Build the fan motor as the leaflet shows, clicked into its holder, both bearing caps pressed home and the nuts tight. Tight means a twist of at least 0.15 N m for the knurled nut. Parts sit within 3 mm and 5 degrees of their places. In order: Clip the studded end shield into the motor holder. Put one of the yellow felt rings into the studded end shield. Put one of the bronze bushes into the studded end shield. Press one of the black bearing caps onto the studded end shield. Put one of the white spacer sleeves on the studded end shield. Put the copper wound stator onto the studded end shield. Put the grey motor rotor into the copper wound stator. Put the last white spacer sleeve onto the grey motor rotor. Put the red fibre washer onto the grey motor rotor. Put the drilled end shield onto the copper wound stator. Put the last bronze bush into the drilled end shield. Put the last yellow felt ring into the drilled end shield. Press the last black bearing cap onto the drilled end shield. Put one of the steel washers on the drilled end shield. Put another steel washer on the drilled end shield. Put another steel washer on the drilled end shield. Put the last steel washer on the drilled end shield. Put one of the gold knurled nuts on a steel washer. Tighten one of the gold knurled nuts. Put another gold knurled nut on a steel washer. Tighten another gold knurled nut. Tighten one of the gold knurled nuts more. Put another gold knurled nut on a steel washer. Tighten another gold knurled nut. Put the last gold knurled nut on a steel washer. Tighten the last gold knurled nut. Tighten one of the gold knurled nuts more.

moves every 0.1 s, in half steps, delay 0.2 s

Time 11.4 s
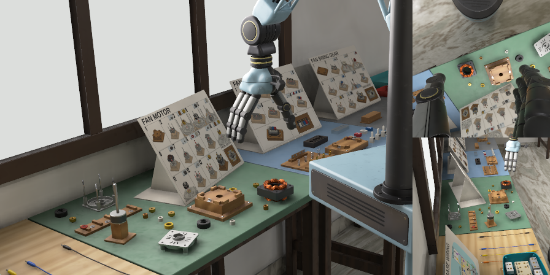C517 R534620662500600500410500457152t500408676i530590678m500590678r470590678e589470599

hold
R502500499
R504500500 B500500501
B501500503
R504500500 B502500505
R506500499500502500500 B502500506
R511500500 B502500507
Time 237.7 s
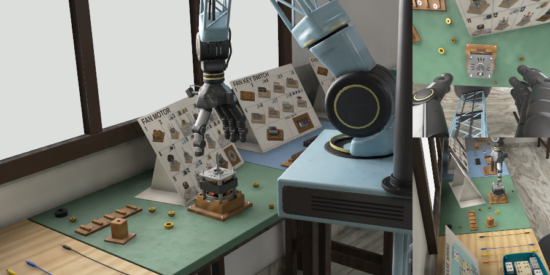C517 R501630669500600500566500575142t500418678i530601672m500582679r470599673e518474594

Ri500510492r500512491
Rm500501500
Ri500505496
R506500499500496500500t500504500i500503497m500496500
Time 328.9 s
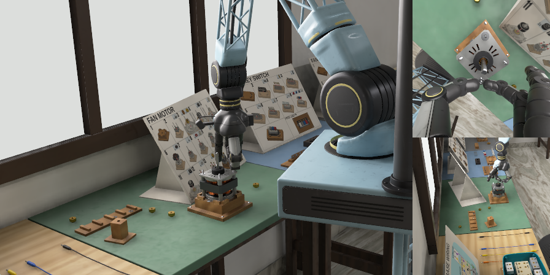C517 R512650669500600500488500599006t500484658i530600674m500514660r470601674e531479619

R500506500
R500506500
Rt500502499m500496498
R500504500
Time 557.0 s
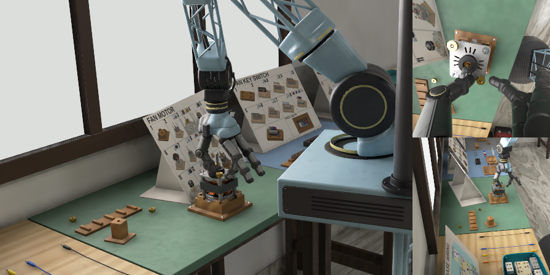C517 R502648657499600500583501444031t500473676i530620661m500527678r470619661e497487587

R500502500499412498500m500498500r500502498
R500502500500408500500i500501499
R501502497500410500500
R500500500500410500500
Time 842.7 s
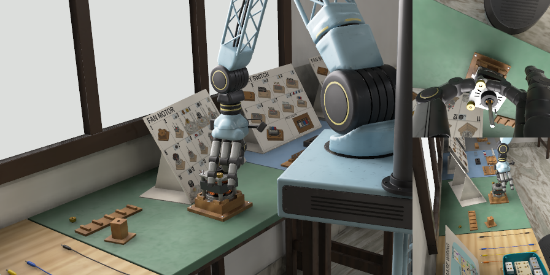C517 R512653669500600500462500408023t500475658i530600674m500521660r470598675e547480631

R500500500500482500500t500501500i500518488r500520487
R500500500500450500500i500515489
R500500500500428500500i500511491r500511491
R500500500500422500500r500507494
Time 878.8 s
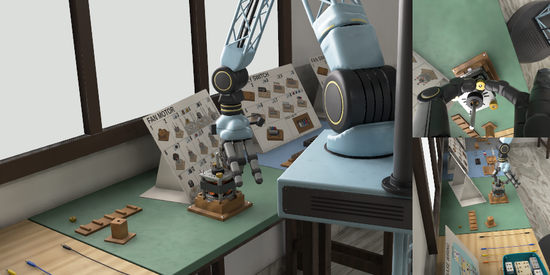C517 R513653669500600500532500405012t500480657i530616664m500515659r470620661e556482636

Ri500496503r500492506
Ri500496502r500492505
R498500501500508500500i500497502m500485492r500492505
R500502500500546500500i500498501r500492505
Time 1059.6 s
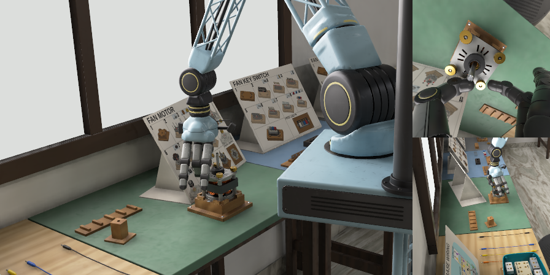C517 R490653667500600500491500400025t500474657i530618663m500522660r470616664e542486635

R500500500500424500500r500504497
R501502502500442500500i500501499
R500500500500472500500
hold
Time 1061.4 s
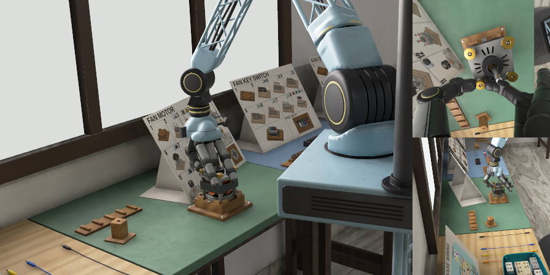C517 R490653667500600500543500410015t500478657i530616664m500517659r470616664e547487639

R500500500500576500500i500492505r500492505
R500500500500576500500t500505498i500492505r500492505
R500498500500560500500i500492505r500492505
R500498500500530500500
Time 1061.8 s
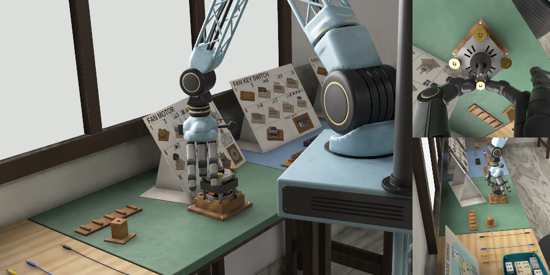C517 R490653667500600500488500401015t500479657i530606671m500517659r470606671e541485634

hold
hold
Rt500504498i500499500m500493497
Rt500501499i500500499m500498499
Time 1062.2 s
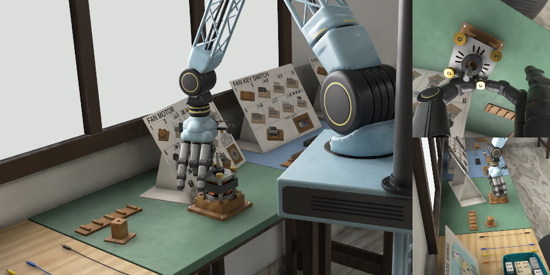C517 R490653667500600500468500405015t500479657i530600675m500517659r470599675e539485633

Rt500499500i500501500m500501500r500501500
hold
Rt500499500
Rt500499500m500501500r500499500
Rt500497500m500503500
Rt500496500m500503499
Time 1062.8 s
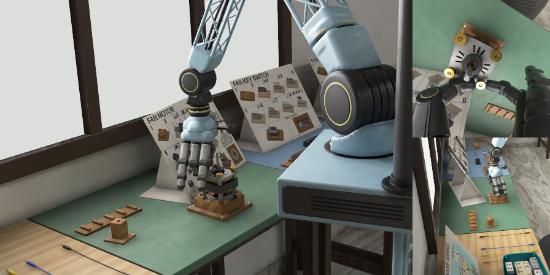C517 R490653667500600500468500405019t500477657i530600675m500519660r470599675e539485633

Rt500497500i500503498r500504498
Rt500499500i500511493m500502500r500514491
R500500500500494500500t500501501i500512492r500515490
R500500500500468500500i500513491r500514490
R502500499500438500500i500513490r500513490
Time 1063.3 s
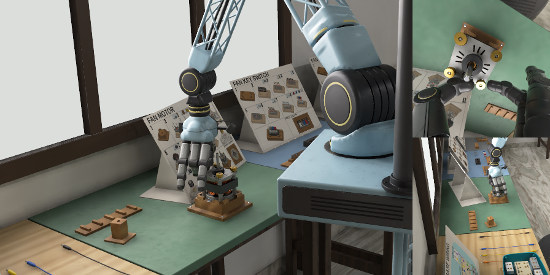C517 R490653667500600500469500405025t500474657i530607671m500522659r470608670e540485633

R500500500500424500500i500512491
R500500500500424500500r500506495
R500500500500424500500
R500500500500428500500i500502498r500502498
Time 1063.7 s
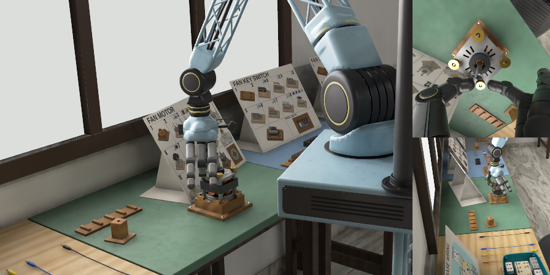C517 R490653667500600500514500401024t500475658i530622659m500522659r470622659e546486638

R500500500500456500500
hold
hold
hold
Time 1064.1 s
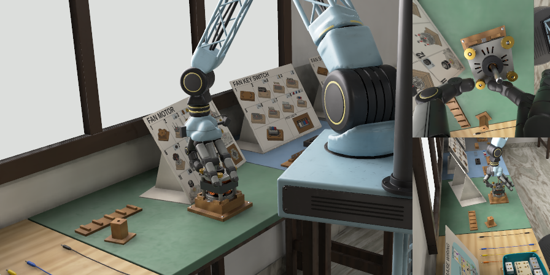C517 R490653667500600500553500415024t500475658i530624657m500522659r470624657e550488641

Rt500502500m500499501
Rt500505500m500496501
Rt500505500m500495500
Rt500504500m500495500
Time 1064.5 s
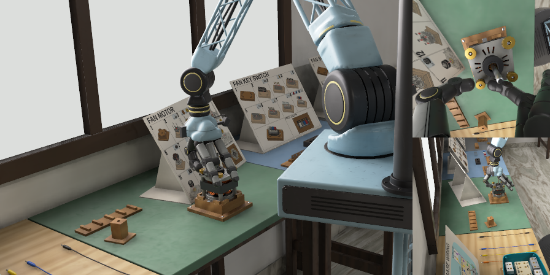C517 R490653667500600500552500415023t500476658i530625657m500522660r470625657e550488641

Rt500498500m500495500
Rt500500499m500498499
Rt500503498i500496503m500495497r500496504
Rt500506497i500493506m500493495r500493506
R500500500500504500500i500492506m500492495r500493506
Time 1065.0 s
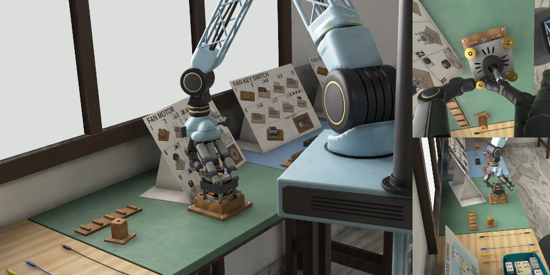C517 R490653667500600500552500415016t500477658i530625657m500517660r470624657e550488641

R500500500500532500500t500506497i500492506m500491496r500492506
R500500500500560500500i500492506r500492506
R500498500500574500500i500492505r500492506e466486469
R500498500500578500500i500492505r500492505
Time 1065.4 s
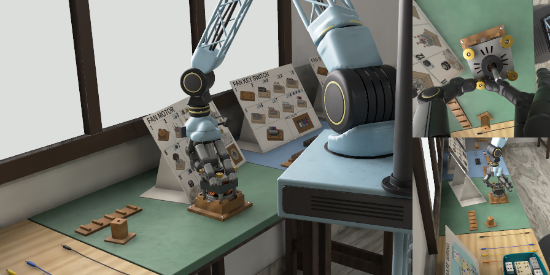C517 R490653667500600500537500407014t500479657i530615664m500516659r470616664e547487639

R500500500500578500500i500492505r500492505
R502500499500570500500i500492505r500492505
R502498499500544500500i500492504r500492505
Ri500491504r500494503
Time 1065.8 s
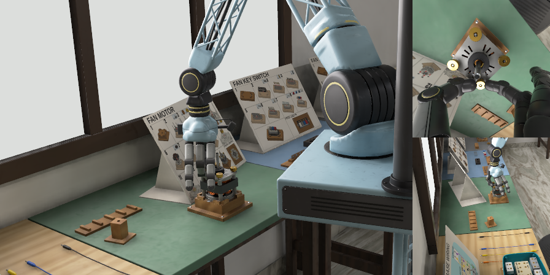C517 R490653667500600500481500402014t500479657i530605671m500516659r470606671e540485633

hold
hold
Rt500503499i500500501m500495498
Rt500501500i500503499m500499500r500501500
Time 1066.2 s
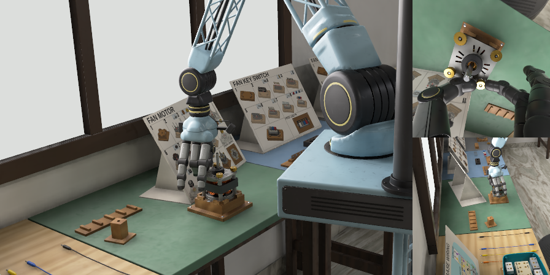C517 R490653667500600500468500405014t500479657i530596675m500516660r470598675e539485632

Rt500499500m500501500
hold
Rt500499499m500501499
Rt500498499
Rt500495500m500504500
Rt500496500
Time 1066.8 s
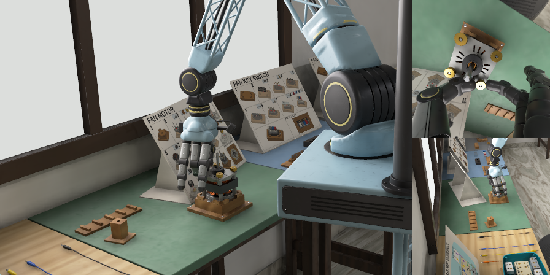C517 R490653667500600500469500405018t500477657i530598674m500519660r470599675e539485632

Rt500498500i500506497r500506496
Rt500500501i500515491m500502500r500514491
R500500500500484500500i500519488r500516490
R500500500500452500500i500517488r500516489
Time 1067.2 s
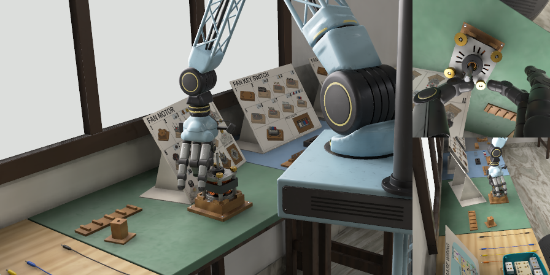C517 R490653667500600500469500405025t500474657i530605671m500522660r470605671e539485632

R500500500500430500500t500501500i500511492r500511491
R500500500500424500500i500507495r500507494
R500500500500422500500i500504497
R500500500500422500500r500503498
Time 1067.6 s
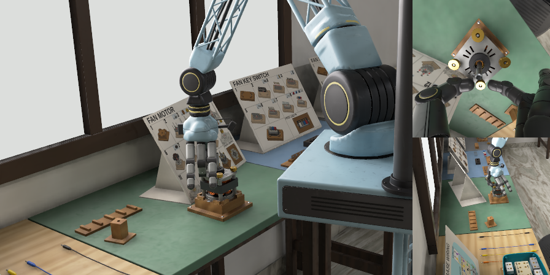C517 R490653667500600500513500401025t500475658i530623658m500523660r470622660e544486637

R500500500500442500500
R498500501501472502500
Rr500501499
hold
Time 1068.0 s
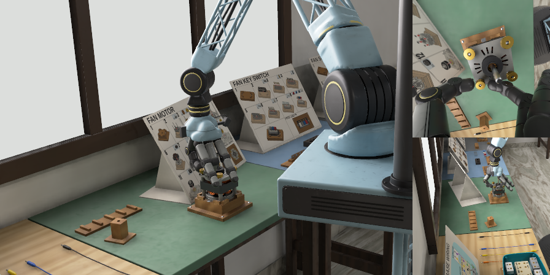C517 R490653667500600500553500415025t500475658i530624657m500523660r470623659e549488641

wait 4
Rt500503500m500497500
Rt500505500m500495500
Rm500495500
Rt500501500m500495500
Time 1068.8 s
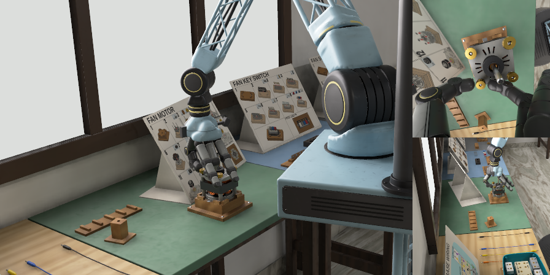C517 R490653667499600500552501415020t500477658i530624657m500521660r470623659e550488641

Rt500499500m500499500
Rt500501499i500499500m500497498r500501499
Rt500504497i500496504m500493496r500497502
Rt500506497i500493506m500491495r500493506
R500500500500518500500i500492506m500492496r500492506
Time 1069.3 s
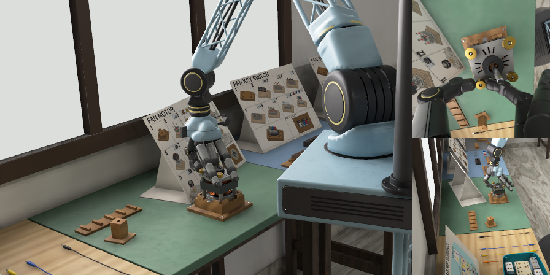C517 R490653667499600500552501415017t500478658i530623658m500518660r470622659e550488641

R500500500500546500500t500506498i500492506m500491496r500494505
R500500500500566500500i500492506r500495504
R500498500500574500500i500492505r500493504
R502500499500574500500i500492505r500497502
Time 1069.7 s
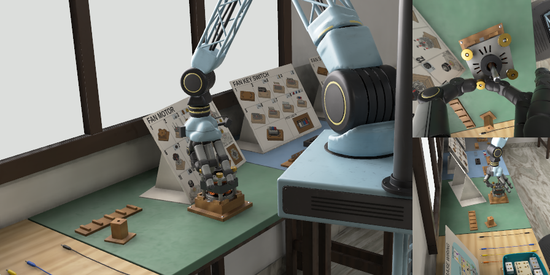C517 R490653667499600500532501405014t500479657i530614666m500517659r470612667e546487638

R502500499499574498500i500492505r500499500
R502500499499556498500i500492505
R500500500500526500500
hold
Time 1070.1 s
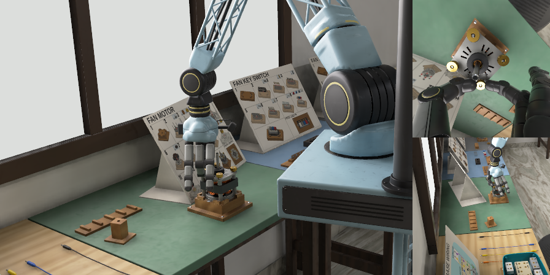C517 R490653667500600500478500402014t500479657i530604672m500517659r470604673e540485633

R502500499500500500500
hold
hold
Rt500504498m500493497r500505497
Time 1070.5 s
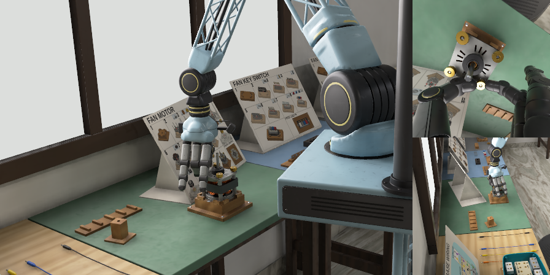C517 R490653667500600500472500404014t500479657i530599675m500517659r470602674e540485633

Rt500501499m500498499r500502499
Rt500499500m500501500r500500501
hold
R500498500t500498500
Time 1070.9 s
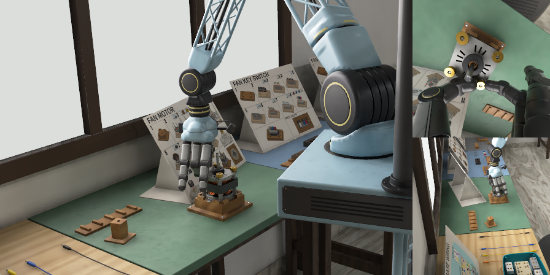C517 R490653667500600500472500404013t500480657i530599675m500516659r470604673e540485633

Rt500498500m500501500
Rt500496500i500505497m500504500r500505497
Rm500504500
Ri500512492m500504500r500511493
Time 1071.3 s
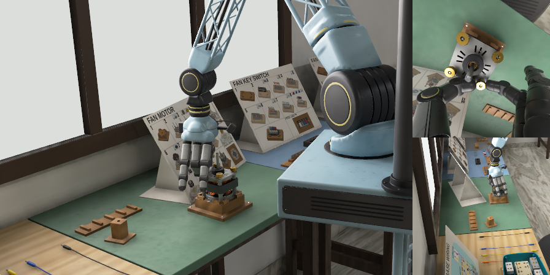C517 R490653667500600500472500404017t500478657i530599675m500518659r470602674e540485633

Rt500499501i500515490
R500500500500496500500i500515489r500513490
R500500500500470500500i500512491r500509493
R500500500500440500500i500508494
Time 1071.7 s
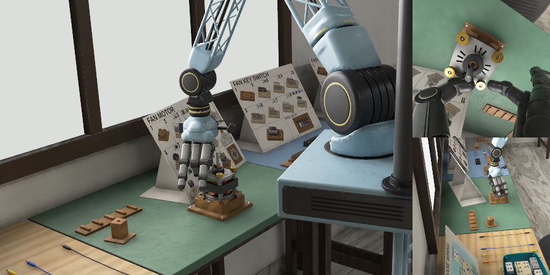C517 R490653667500600500472500404025t500475658i530614666m500522660r470611668e540485633

R501500502500428500500r500505496
R500500500500426500500i500501499r500505496
R500500500500426500500i500502498m500500501r500505496e525508522
R502500499500432500500r500505495
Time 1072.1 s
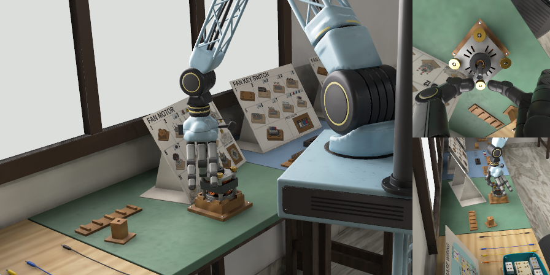C517 R490653667500600500515500401025t500475658i530623659m500523660r470618663e546487638

R500500500500458500500r500504496
Ri500503497r500504496
hold
R500500500
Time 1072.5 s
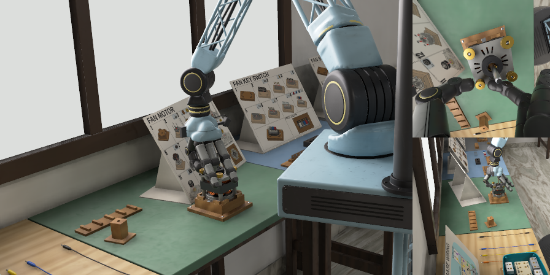C517 R490653667500600500553500415025t500475658i530623659m500523660r470620661e549488641

hold
hold
hold
Rt500504500i500502498m500496500r500504496
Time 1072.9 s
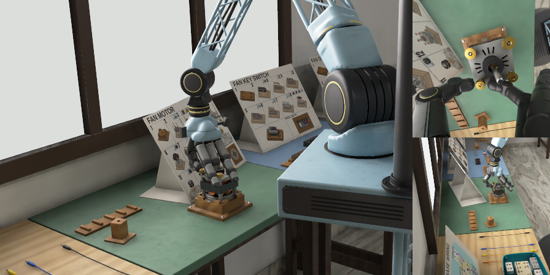C517 R490653667500600500552500415025t500475658i530622659m500523660r470621661e549488641

Rt500505500m500494500
Rt500505500
Rt500499500i500503497m500494500
Rt500500499m500498499
Rt500502498i500501499m500495497r500503498
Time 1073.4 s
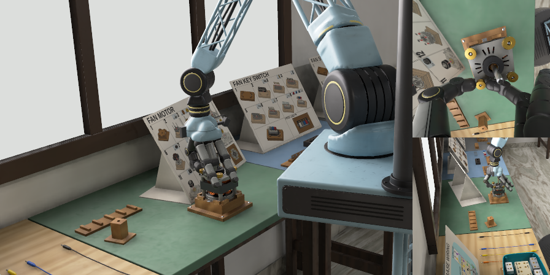C517 R490653667500600500552500415017t500478659i530621660m500518661r470620661e549488641

Rt500506497i500497502m500492495r500498501
Rt500507497i500494505m500490495r500494505
R500498500500516500500i500493505r500492506
R500498500500546500500i500495503r500492506
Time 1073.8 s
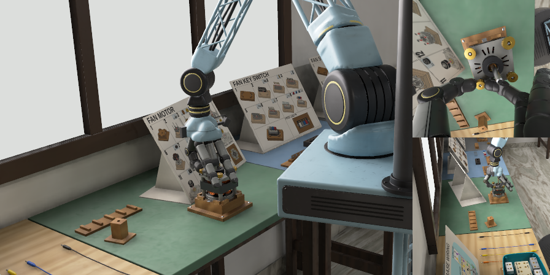C517 R490653667500600500552500415013t500479657i530615665m500515659r470618663e549488641

R500500500500566500500i500496503r500492505
R500498500500574500500i500493504m500491496r500492505
R500498500500574500500t500505498m500491496r500492505
R500500500500574500500t500505499i500496502m500492497r500493504
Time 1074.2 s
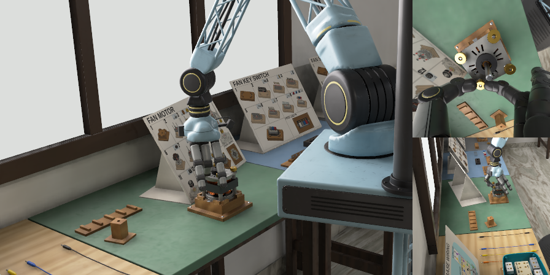C517 R490653667500600500511500401009t500481656i530609670m500514658r470608670e544486637

R500502500500556500500i500495502r500495503
R500502500500526500500i500494503m500492497r500496502
R500502500500506500500i500494503r500497501
Rt500504499i500494503m500492497
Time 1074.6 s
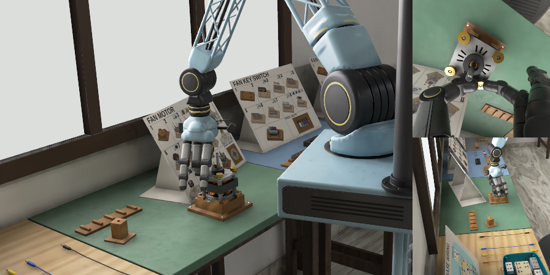C517 R490653667500600500471500404008t500482656i530600674m500514659r470600674e540485633

Rr500497501
Rr500496501
Rt500503499i500499500m500494497r500498501
Rt500501500i500509496m500499500r500509496
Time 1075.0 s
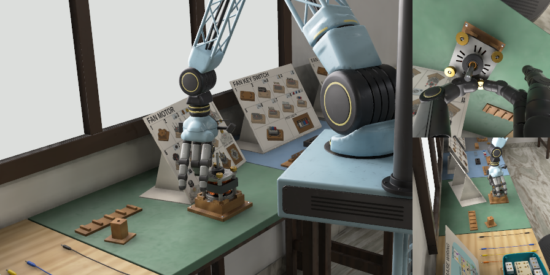C517 R490653667500600500471500404008t500482656i530595676m500513659r470596676e540485633

Rt500499501i500514492m500501501r500513493
Rt500498501i500514492m500502501r500514492
Rt500497501i500511493m500503500r500511493
Rt500496500i500508494m500503499r500509494
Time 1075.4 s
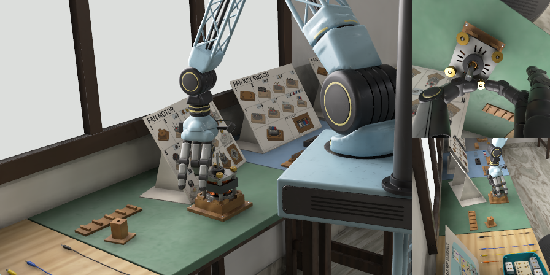C517 R490653667500600500472500404014t500480657i530607670m500517660r470608670e540485633

Rt500495501i500508494m500504500r500508494
R500500500i500509493r500508494
Rt500498501i500508494r500507494
Ri500506495r500505496
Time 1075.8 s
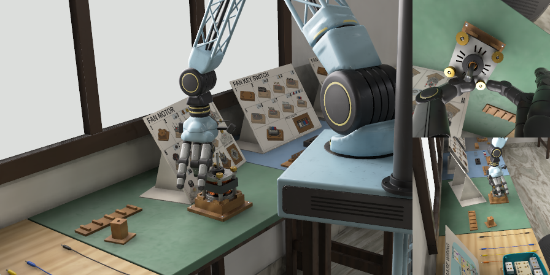C517 R490653667500600500472500404023t500475658i530618662m500521660r470619662e540485633

R500500500500496500500m500501500r500503497
R500500500500470500500i500502498r500502498
R500500500500440500500
R500500500500428500500r500504496
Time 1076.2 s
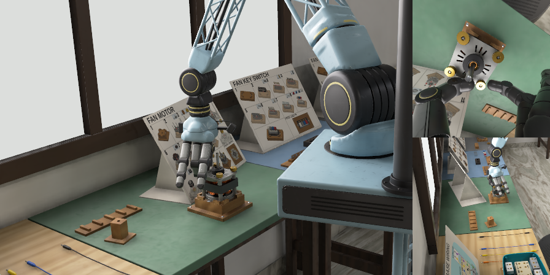C517 R490653667500600500481500402025t500474658i530624658m500523660r470622659e541485634

R500500500500426500500
R500500500500426500500i500501500
R500500500500432500500
R500500500500458500500
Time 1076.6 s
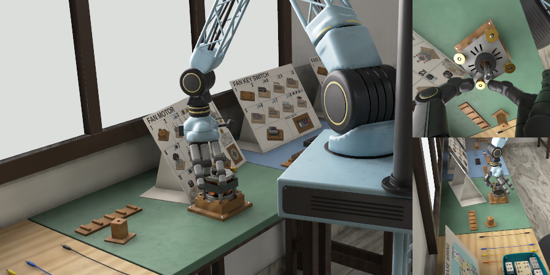C517 R490653667500600500536500407025t500474658i530625657m500523660r470621660e547487639

R500500500
hold
hold
hold
